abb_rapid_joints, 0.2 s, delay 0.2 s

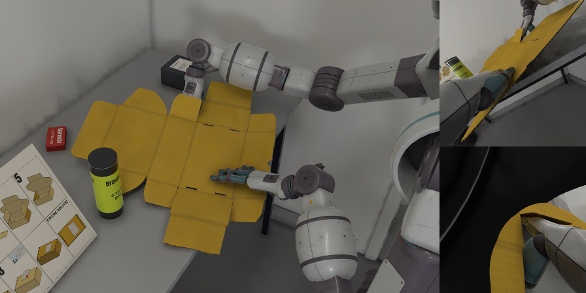R joints 72 20 -27 58 66 -94 -79, 827 -197 801, -2 -8 -100, -7 99 -8, 119, tips 8 -33 141, 38 175 122, 6 190 126. L joints 25 23 -49 129 -26 -80 56, 506 5 769, 27 -2 -96, -96 -6 -26, 39, tips 74 -127 92, 37 -181 115, 7 -192 122. Torso joints 472. Base. Camera 173 929 1810, 33 -68 -65, -88 -47 4
T_ROB_R: MoveAbsJ [72.2,19.7,-27.2,57.8,65.8,-94.4,-79.4], vmax, fine, tool0;
T_ROB_R: g_MoveTo 119.0;
T_ROB_R: Set_thumb [7.7,-33.1,140.6];
T_ROB_R: Set_index [37.6,175.5,122.0];
T_ROB_R: Set_middle [6.3,189.7,126.1];
T_ROB_L: MoveAbsJ [24.9,22.8,-48.6,128.6,-26.5,-80.4,56.3], vmax, fine, tool0;
T_ROB_L: g_MoveTo 38.9;
T_ROB_L: Set_thumb [73.8,-127.2,91.8];
T_ROB_L: Set_index [37.4,-180.7,115.5];
T_ROB_L: Set_middle [6.9,-192.4,122.1];
Set_torso [471.9];
Set_base [0.0,0.0,0.0];

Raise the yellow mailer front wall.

T_ROB_R: MoveAbsJ [74.0,19.1,-27.6,55.2,65.1,-93.6,-80.3], vmax, fine, tool0;
T_ROB_R: Set_thumb [-7.4,-32.2,137.0];
T_ROB_R: Set_index [37.7,176.8,120.0];
T_ROB_R: Set_middle [6.7,189.4,126.1];
T_ROB_L: MoveAbsJ [27.3,22.6,-48.4,127.1,-18.4,-83.1,51.3], vmax, fine, tool0;
T_ROB_L: g_MoveTo 23.5;
T_ROB_L: Set_thumb [77.6,-124.9,92.8];
T_ROB_L: Set_index [45.0,-167.7,128.9];
T_ROB_L: Set_middle [18.3,-171.3,141.7];
Set_base [0.1,0.0,0.0];
